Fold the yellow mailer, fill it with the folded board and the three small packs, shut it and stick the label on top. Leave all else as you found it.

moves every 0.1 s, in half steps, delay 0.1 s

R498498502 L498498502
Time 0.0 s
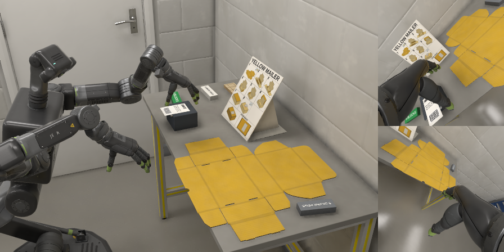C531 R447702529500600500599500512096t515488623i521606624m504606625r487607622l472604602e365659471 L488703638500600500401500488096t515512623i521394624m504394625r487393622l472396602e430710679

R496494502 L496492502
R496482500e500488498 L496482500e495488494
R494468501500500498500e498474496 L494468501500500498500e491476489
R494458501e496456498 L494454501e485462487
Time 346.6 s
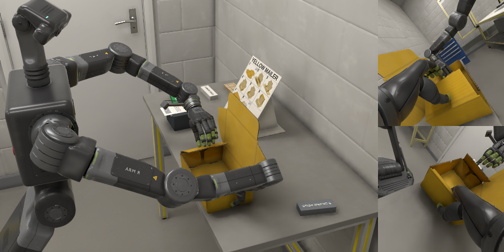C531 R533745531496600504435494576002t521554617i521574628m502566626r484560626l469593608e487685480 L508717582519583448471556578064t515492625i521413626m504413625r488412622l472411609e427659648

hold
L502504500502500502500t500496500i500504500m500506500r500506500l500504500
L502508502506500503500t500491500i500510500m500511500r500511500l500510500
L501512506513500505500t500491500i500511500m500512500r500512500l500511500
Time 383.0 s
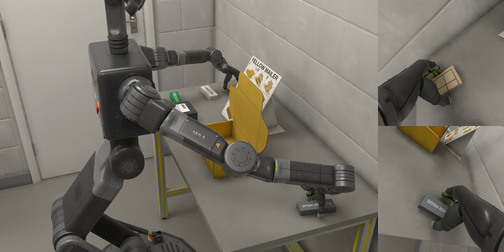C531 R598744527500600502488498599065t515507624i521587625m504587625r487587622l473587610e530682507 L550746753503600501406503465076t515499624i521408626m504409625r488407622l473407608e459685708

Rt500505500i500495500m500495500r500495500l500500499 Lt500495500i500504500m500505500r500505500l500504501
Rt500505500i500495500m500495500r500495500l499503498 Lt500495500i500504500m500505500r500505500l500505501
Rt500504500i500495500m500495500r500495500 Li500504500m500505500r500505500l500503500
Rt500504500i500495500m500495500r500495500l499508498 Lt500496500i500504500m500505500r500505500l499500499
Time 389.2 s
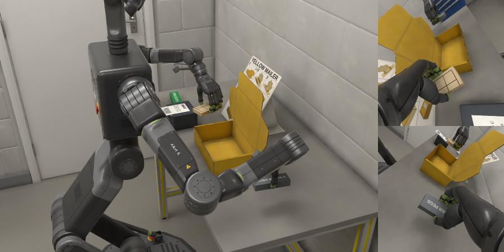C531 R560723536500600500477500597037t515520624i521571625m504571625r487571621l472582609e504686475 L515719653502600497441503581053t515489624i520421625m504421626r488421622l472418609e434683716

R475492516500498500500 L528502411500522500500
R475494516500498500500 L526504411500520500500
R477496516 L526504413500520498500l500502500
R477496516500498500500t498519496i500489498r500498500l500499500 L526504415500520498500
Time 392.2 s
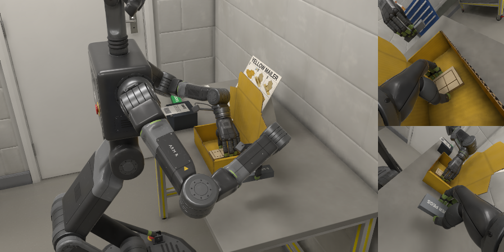C531 R548721545500600500474500596037t515520624i521571626m504572625r487571622l473576609e501687474 L529745608501600497472503596057t515491624i521419626m504419626r488420622l473424609e467706685

Lt500505500i500494500m500493500r500493500l500494500
Lt500507500i500493500m500493500r500493500l500487500
Li500495500l500491500
Lt500502500
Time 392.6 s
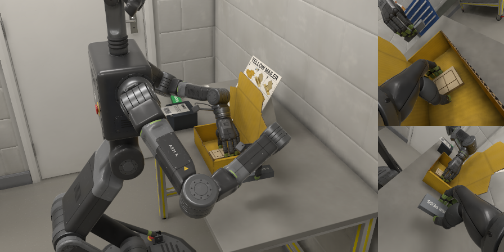C531 R548721545500600500474500596037t515520624i521571626m504572625r487571622l473576609e501687474 L529745608501600497472503596069t515496625i521412626m504413626r488412622l472412609e467706685

Lt500499500l500499500
hold
L498496500
R498496502 L498486500
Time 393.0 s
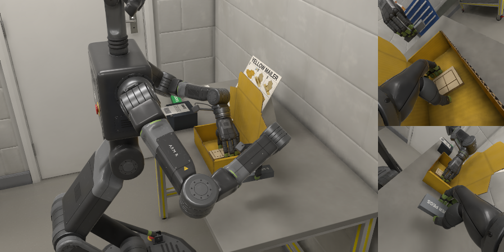C531 R548721545500600500474500596037t515520624i521571626m504572625r487571622l473576609e501687474 L529745608501600497472503596070t515497624i521412626m504412626r488412622l473411609e467706685

R496496504 L498472500t500498500
R495496509 L498452504
R493496511 L499434506500500502500
R492494517 L497424514500498502500
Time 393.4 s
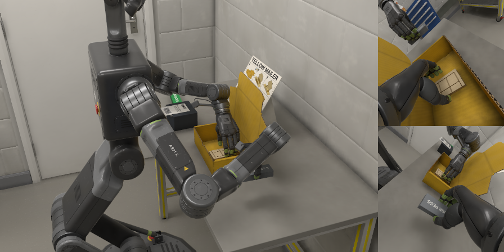C531 R548721546500600500474500596037t515520624i521571626m504572625r487571622l473576609e501687474 L529739608501600497472503596068t515495624i521412626m504412626r488412622l473411609e469704686

R490492521 L494426525500494500500
R489492527 L485436554500490500500
R489492529 L475446579498488500500
R485492534 L470464591498484500500
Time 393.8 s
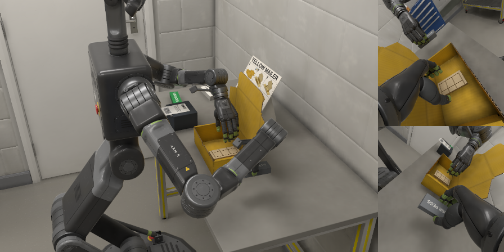C531 R546720550500600500474500596037t515520624i521571626m504572625r487571622l473576609e502688475 L527725615501600497468503595068t515495624i521412626m504412626r488412622l473411609e469699691

R483490536 L468482589500480500500
R483492538500498498500 L470492587500478500500
R485494538 L472494587500478500500
R486496542 L470496591500476502500
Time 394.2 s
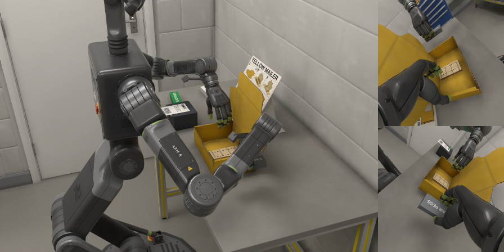C531 R543719557501600500473500596037t515520624i521571626m504572625r487571622l473576609e504690478 L521721633502600496455504589068t515495624i521412626m504412626r488412622l473411609e456695703

R486496542 L469498595500476502500
R486496542 L469500597500476500500
R486496540 L467498598500478500500
R484498540 L467496596500476500500
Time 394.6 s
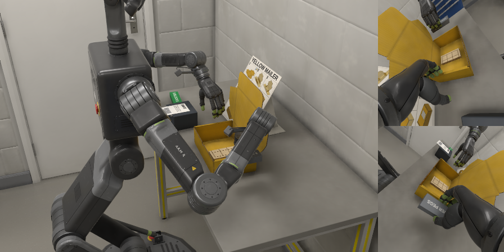C531 R541719565501600500473500596037t515520624i521571626m504572625r487571622l473576609e507693483 L515721652502600496441504581068t515495624i521412626m504412626r488412622l473411609e439687713

R486498540 L468494591500478500500
R488498543 L470494587502478500500
R488498545 L472496587502476502500
R486500547498500500500 L474498585500476502500
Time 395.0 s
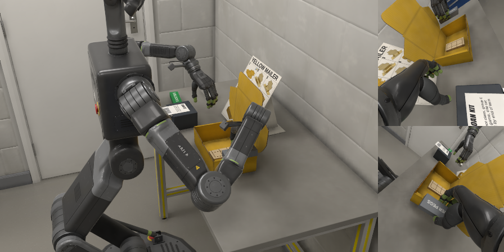C531 R538719573501600500473500596037t515520624i521571626m504572625r487571622l473576609e510696488 L509720671503600497429504570068t515495624i521412626m504412626r488412622l473411609e422674719

R487502549 L478498582500476500500
R487506551498500498500 L481500578500472500500
R488508547 L487502576500468500500
R490508543 L493502577500464500500
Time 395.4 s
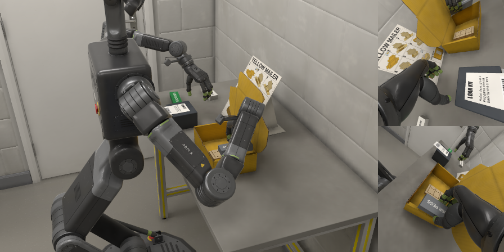C531 R535720583501600498473502596037t515520624i521571626m504572625r487571622l473576609e514699496 L504720687503600497417504556068t515495624i521412626m504412626r488412622l473411609e411659721

R494510539498500500500 L501504576500464500500
R495512531 L509504577500464500500
R496514522498500498500 L516508581500464500500
R495522515 L522508582502464500500
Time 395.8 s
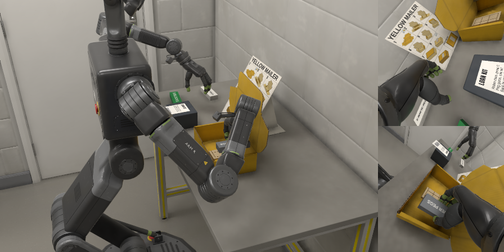C531 R534722591501600497473503596037t515520624i521571626m504572625r487571622l473576609e516701504 L505722703504600498406504534068t515495624i521412626m504412626r488412622l473411609e408649721

R497530508 L525510578502464502500
R498540502498500500500 L527512574502464500500
R500548500 L529514572502464500500
R500546500i500489497m500496499r501497499l500499500 L527516570502464500500
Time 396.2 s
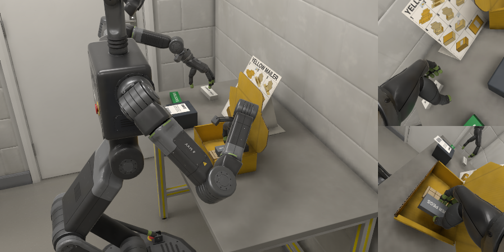C531 R533729593502600495473505596037t515520624i521571626m504572625r487571622l473576609e515704505 L509724720504600499401504509068t515495624i521412626m504412626r488412622l473411609e409654721

R500540498 L527516568500464500500
R500532498 L527520568500464500500
R500528496 L526526566502464500500e528546497
R502524496 L526538562502464502500
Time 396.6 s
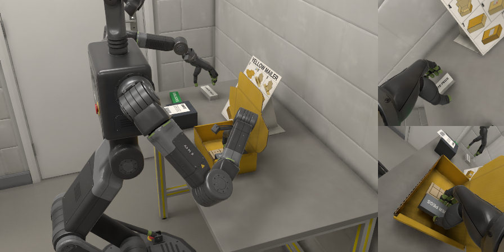C531 R533737593502600495473505596037t515520624i521571625m504572625r488571621l473575609e512706505 L514728734504600499401503484068t515495624i521412626m504412626r488412622l473411609e413663721

R502520496 L523546552502466502500
R500516496 L515556533500476502500
R500512496 L509556513502486500500
R500508496 L504548502
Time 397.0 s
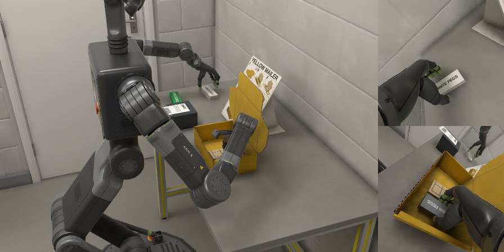C531 R533741592502600495473505596037t515520624i521571625m504572625r488571621l473575609e510707504 L518739743502600500406502465068t515495624i521412626m504412626r488412622l473411609e419673719

L500534498
L498518498
hold
hold
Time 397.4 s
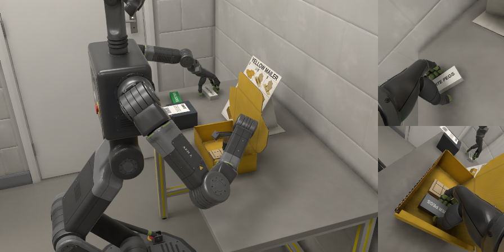C531 R533742592502600495473505596037t515520624i521571625m504572625r488571621l473575609e510707504 L518745743503600501407503464068t515495624i521412626m504412626r488412622l473411609e420677718

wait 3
R500500496 L502496498
R499500494
hold
hold
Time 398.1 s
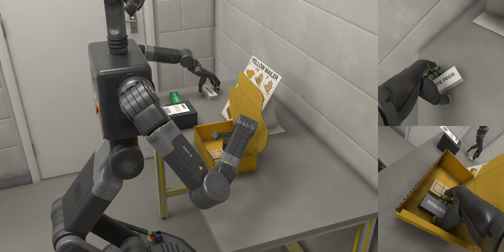C531 R533743592502600495473505596037t515520624i521571625m504572625r488571621l473575609e510707504 L518745743503600501407503464068t515495624i521412626m504412626r488412622l473411609e421677718

hold
R500500498 Lt500495500i500504500m500505500r500504500l500503500
R500502500 Ll500503500
Lt500495500i500504500m500505499r500505500l500502500
Lt499496500i500504500m500506500r500505500l499498499
R500500498 Lt499496500i500504500m500505500r500505500l499497498
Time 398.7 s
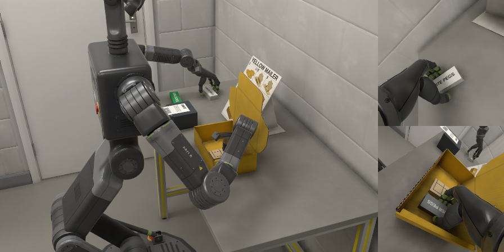C531 R533743592502600495473505596037t515519624i521571625m504572625r488571621l473575609e510708504 L518745743503600501407503464059t516490625i521415626m504417626r488416622l474417611e421677718

Lt500496500i500505500m500505500r500505500l499496498
Lt500496500i500505500m500506500r500505500l499492498
Lt500496500i500505500m500506500r500505500
Lt500496500i500506500m500506500r500505500
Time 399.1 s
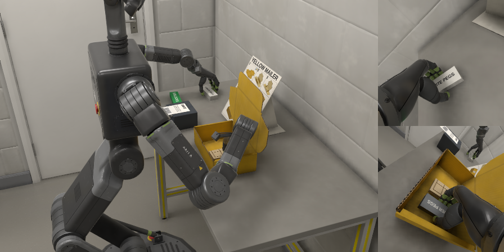C531 R533743592502600495473505596037t515519624i521571625m504572625r488571621l473575609e510708504 L518745743503600501407503464048t515485624i521421626m504423626r488422622l473415610e421677718

Lt500496500i500506500m500506500r500505500
Lt500496500i500506500m500503500r500506500
Lt500501500i500506500m500500499r500506500
Lt500496499i500503499m500503499r500506500
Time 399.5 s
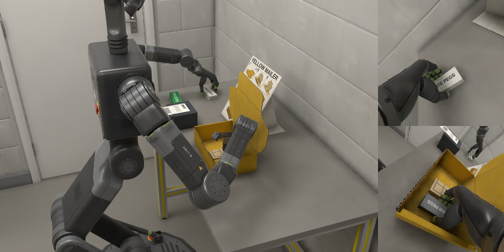C531 R533743592502600495473505596037t515519624i521571625m504572625r488571621l473575609e510708504 L518745743503600501407503464039t515483625i521428626m504429626r488429622l472410609e421677718

L500498498500498500500t501487498i500505499m500505499r500502499
Lt501478496i500508498m500506499r500503499l500501500
Lt501477495i500509498
Li500511497m500507498r500503499l500501500
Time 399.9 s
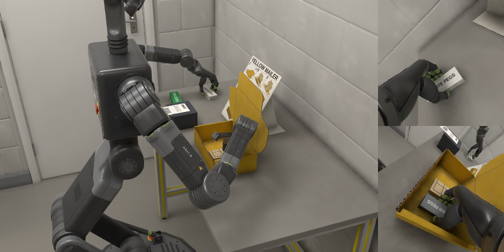C531 R533743592502600495473505596037t515519624i521571625m504572625r488571621l473575609e510708504 L518745743503600501407503463037t516482624i521430626m504430625r488431622l473410609e421677718

Rt501510498i500495499m500498500r500499500 Ll500502501
Rt500499500i500499500m500499500r500499500
Ri500501500m500501500r500501500l500501500 Ll500501500
Rt500499500i500502500m500502500r500502500l500502500 Lr500502499l500499500
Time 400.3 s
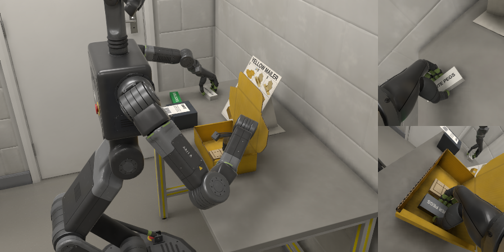C531 R533743592502600495473505596039t515517624i521572625m504572625r488571622l473575609e510708504 L518745743503600501407503463037t516482624i521430625m504430625r487431622l473412610e421677718

R500500498t500499500i500503500m500503500r500503500l500503500
Rt500498500i500503500m500504500r500503500l500504500
Rt500497500i500503500m500505500r500503500
Rt500498500m500505500
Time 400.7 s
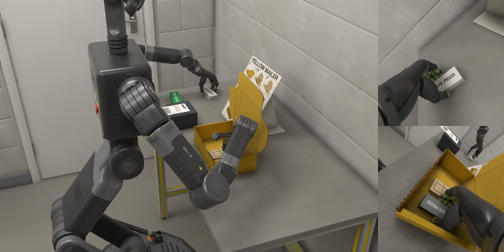C531 R533743592502600495473505596044t515516624i521575625m504575625r488575622l473579609e509708504 L518745743503600501407503463037t516482624i521430625m504430625r487431621l473412610e421677718

Lt499479496l500498499
Rr500501500
hold
hold
R500494500 L500492498500502500500
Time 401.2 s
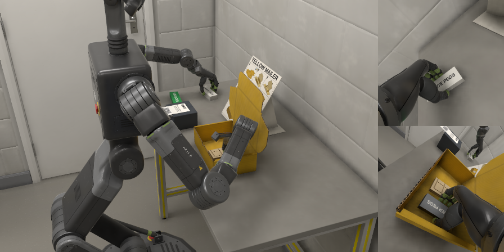C531 R533743592502600495473505596048t515514624i521577625m504579625r488577622l473580609e509708504 L518745743503600501407503463037t515482625i521430625m504430625r487431621l473414610e421677718

R500484500m501500500 L500482498
R498468502498500500500m500499500r500501500 L498464496500504500500
R498450502t500501500i500501500 L495446490500506500500
R498430500500504500500r500501500 L490438483500514500500
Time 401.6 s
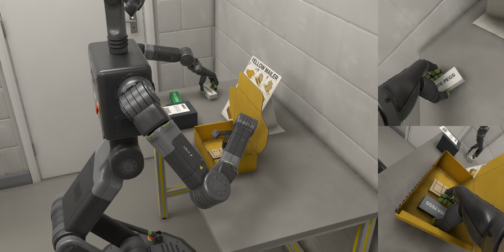C531 R533740592502600495473506596048t515514624i521577625m505578625r488577622l473580609e511707504 L518742743503600500407503464037t515482625i521430625m504430625r487431621l473414610e420676719

R498414496502510500500r500501500 L486440475500524500500
R499414486502516502500t500501500 L480448464500534498500
R500430478503520506500 L477458452500536498500
R503448464503524510500 L477464444500536500500
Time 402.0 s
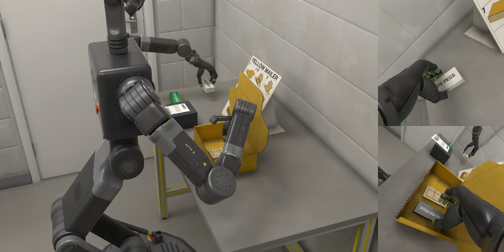C531 R533725592501600495479505598048t515515624i521577625m504578625r487578622l473580609e515703504 L516731739503600500402503479037t515482625i521430625m504430625r487431621l473414610e416667720

R507462449503528512500 L478468442500534500500
R510470437503532514500 L478472438500536500500
R511476429503532514500 L478476434500536500500
R511478425503532514500 L477478428500536500500
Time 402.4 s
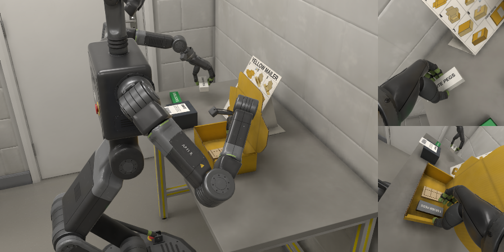C531 R534717583493600498497502600047t515515624i521577625m504578625r487578622l473580609e512699495 L512725728504600500400504503037t515482625i521430625m504430625r487431621l473414610e411658721

R513480422503532514500 L475480422498536500500
R515478428503532514500e460472441 L472482416498536500500
R516478436503530514500 L472486412498536500500
R517478446505530516500 L478488412500534500500
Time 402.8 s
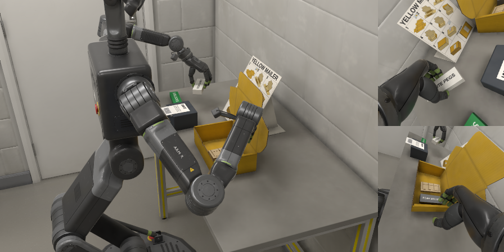C531 R536712568484599503519500598047t515515624i521577625m504578625r487578622l473580609e505694481 L507721712504600499404504528037t515482625i521430625m504430625r487431621l473413610e408651721

R522480454507530515500 L484492413500534500500
R524480458509530515500 L492492412500536500500
R524480462509530515500 L502492411498536500500
R527480463509528513500 L512494412498534502500
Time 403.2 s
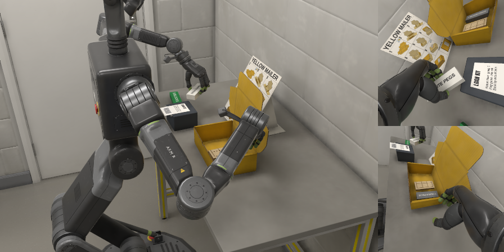C531 R539708559476596512540498592047t515515624i521577625m504578625r487578622l473580609e499688473 L503719695504600498414504550037t515482625i521430625m504430625r487431621l473413610e408651721

R531480465509528513500 L520496418500532502500
R533480469509530515500 L526498417500530502500e556588493
R534480473509530515500 L530498417500528500500t500478495i499510498m500508497r501502500
R532480477511530513500 L530500413502528502500
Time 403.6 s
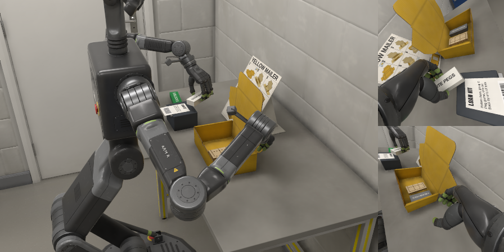C531 R545704552470592524557497582047t515515624i521577625m504578625r487578622l473580609e494685469 L507719678502600498427503568037t515482625i521430625m504430625r487431621l473413610e416667720

R530482479511530513500 L528500409502528502500
R531482483509530515500 L529498407502528500500
R529482487509530515500 L533500406500528500500
R526480496511528513500 L534502410500528500500
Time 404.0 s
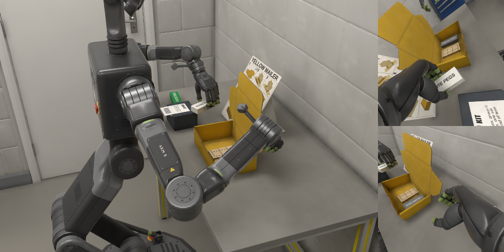C531 R551700549467587537573498568047t515515624i521577625m504578625r487578622l473580609e492683467 L513719659501600499442502581037t515482624i520430625m504430625r488431622l473413610e432682716

R522480500511530511500 L532500411502528502500
R518478504513530509500 L530500413502526502500
R517480508513530507500 L527504407502524502500
R517480512515530505500 L526516409504522500500
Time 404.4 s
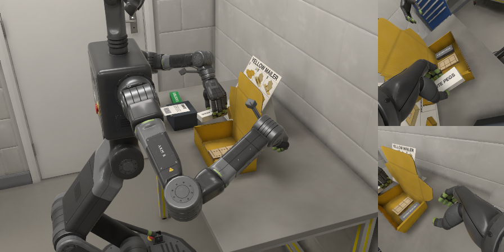C531 R556696549470581551586500551047t515515624i521577625m504578625r487578622l473580609e491683466 L520720641500600500459500591037t515482624i520430625m504430625r488431622l473413610e451691708

R516480517515532505500 L524528415504520500500
R514480521515532505500 L520548438504516502500
R515480527513532505500 L511572467504508502500
R513482529512528503500 L503582492504502500500
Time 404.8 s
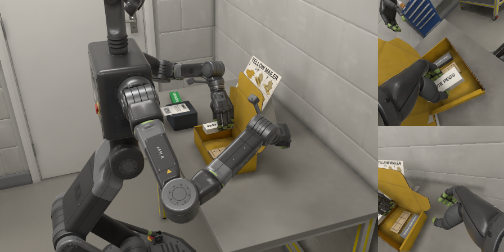C531 R560692552479574564595500531047t515515624i521577625m504578625r487578622l473580609e490684466 L525726624499600503472497596037t515482624i520430625m504430625r488431622l473413610e465696696

R511482529510526503500 L496576502
R508484525508522503500 L496560504
R506488518506514501500 L496540504
R501494512504508502500 L496522504
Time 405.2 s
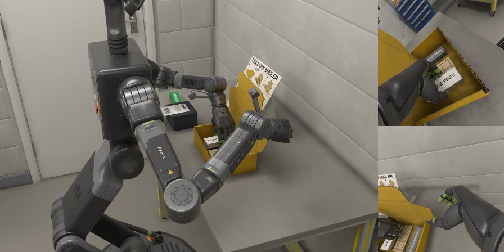C531 R563689557490569572599501514047t515515624i521577625m504578625r487578622l473580609e491686468 L525741623498600505473495596037t515482624i520430625m504430625r488431622l473412610e463701694

hold
hold
hold
hold
hold
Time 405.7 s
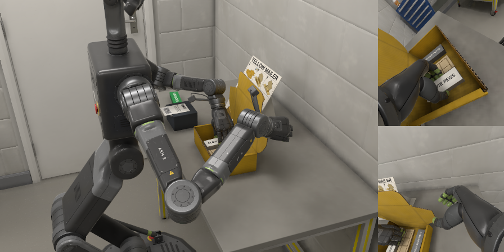C531 R563688559492567574599501510047t515515624i521577625m504578625r487578622l473580609e492687469 L525742623500600504473497596036t515482625i520430625m504431624r488431622l473412610e461702694

R500498504
R501500506
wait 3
L498504504502500504500
L497498506
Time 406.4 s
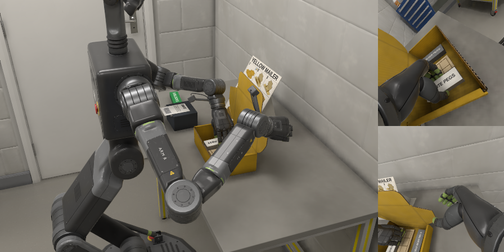C531 R563689559492567574599501510047t515515624i521577625m504578625r487578622l473580609e492687469 L525742623500600504473497596036t515482625i520430625m504431624r488431622l473412609e461702694

L497496508504500504500
L497498508504500504500
L498502504
L498506502
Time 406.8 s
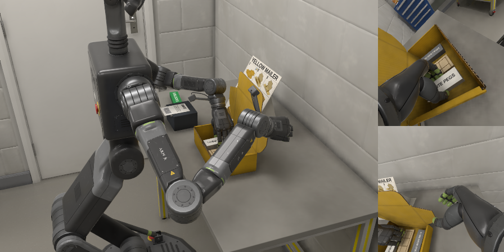C531 R563689559492567574599501510047t515515624i521577625m504578625r487578622l473580609e492687469 L525742625498600505473494596037t515482624i520430625m504431625r488431622l473412609e462702694

L498506502
hold
R500498502
L500502502502500502500
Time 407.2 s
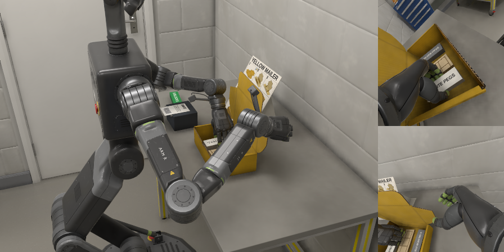C531 R563689559492567574599501510047t515515624i521577625m504578625r487578622l473580609e492687469 L524743625498600505473494596037t515482624i520430625m504431625r488431622l473412609e462702694

hold
hold
L500498502500500500500
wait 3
L498500500t499487498i500506499m501504499r499501500l500499500
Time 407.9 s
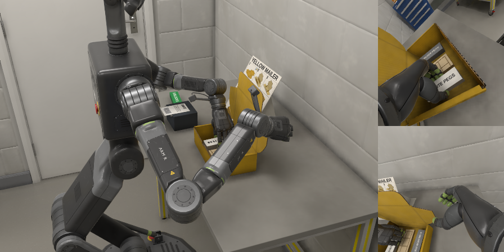C531 R563688559492567574599501510047t515515624i521577625m504578625r487578622l473580609e492687469 L525743625497600506473493596037t515482625i520430625m504431625r488431622l473411609e462702694

Lt500498500i500501500m500501500r500501500l500499500
Lt500501500i500499500m500499500r500499500
Lt500501500i500498500m500498500r501498500l500499500
Lt500501500i500498500m500497500r500497500l500498499
Lt500502500i500497500m500496500r500497500l500497499
Lt500506500i500491500m500489501r500490500l500493497
